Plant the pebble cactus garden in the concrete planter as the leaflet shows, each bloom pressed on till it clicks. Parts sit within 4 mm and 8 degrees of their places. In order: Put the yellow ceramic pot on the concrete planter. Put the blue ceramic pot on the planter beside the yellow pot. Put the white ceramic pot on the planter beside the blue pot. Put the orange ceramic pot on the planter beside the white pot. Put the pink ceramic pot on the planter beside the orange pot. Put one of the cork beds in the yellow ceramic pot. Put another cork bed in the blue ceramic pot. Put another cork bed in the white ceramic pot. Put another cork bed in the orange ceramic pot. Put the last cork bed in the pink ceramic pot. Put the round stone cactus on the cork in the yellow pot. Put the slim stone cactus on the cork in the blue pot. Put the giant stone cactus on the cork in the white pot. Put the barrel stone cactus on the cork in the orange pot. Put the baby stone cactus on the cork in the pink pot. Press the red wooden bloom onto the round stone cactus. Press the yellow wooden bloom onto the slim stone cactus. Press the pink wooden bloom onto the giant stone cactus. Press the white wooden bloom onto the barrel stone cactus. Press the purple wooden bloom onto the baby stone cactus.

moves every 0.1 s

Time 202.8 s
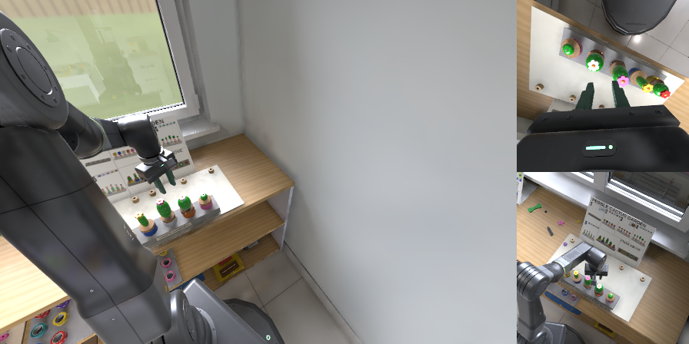C543 R415627365500600501450501413033e435514293

R458501495500503501500
R454509494499503501500
R452514494499504500500
R451518494500504500500
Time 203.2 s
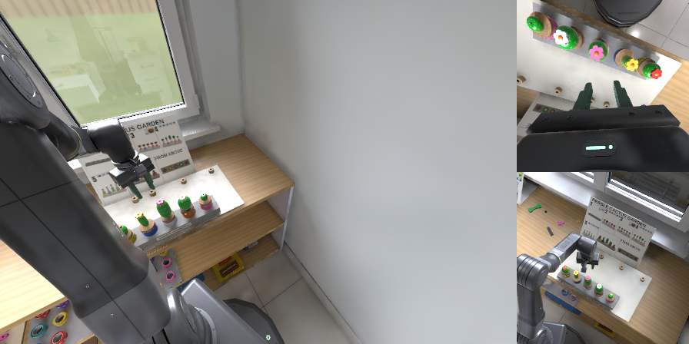C543 R395632362501600500445500416039e426516295

R452520494501503501500
R453520494500503501500
R453520494500504501500
R452521494500504501500
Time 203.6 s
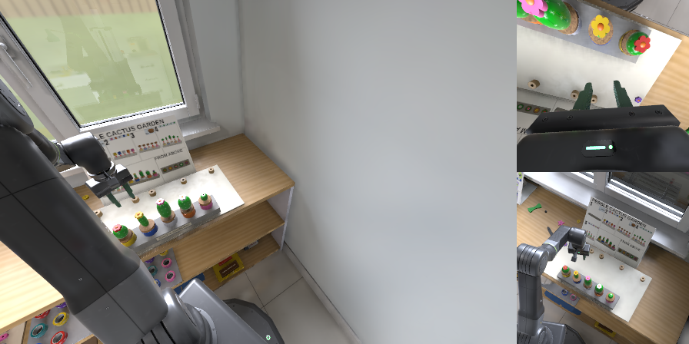C543 R374641360500600500441500419039e413522300

R453521494500504501500
R453520494500503501500
R453520494500503501500
R454521494500504500500
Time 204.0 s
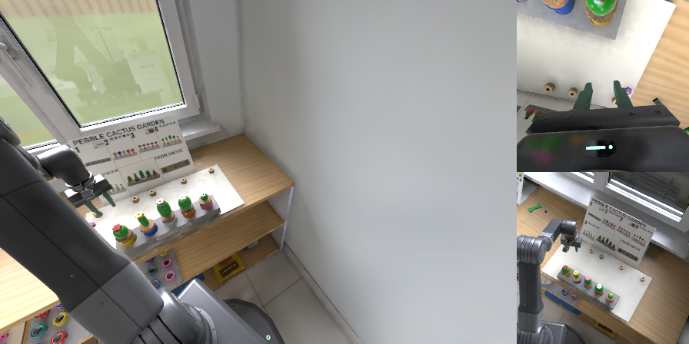C543 R353651358500600500437500423039e399530303

R454522494500504500500
R455522495500503501500
R459523495500503501500
R467522496501503501500
